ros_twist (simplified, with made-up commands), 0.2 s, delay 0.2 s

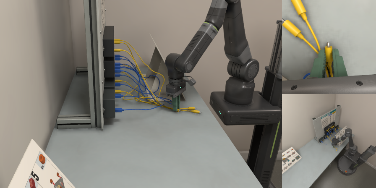R 428 142 19, -7 5 -100, 65 76 -1, 12. Base. Camera 714 1318 613, -9 -91 -40, -100 9 2

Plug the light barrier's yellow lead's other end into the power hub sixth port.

twist: {linear: {x: 0.038, y: -0.023, z: 0.117}, angular: {x: -0.10, y: -0.09, z: -0.62}}
gripper: {position: 0.000}
cmd_vel: {linear: {x: 0.000, y: 0.000}, angular: {z: 0.00}}
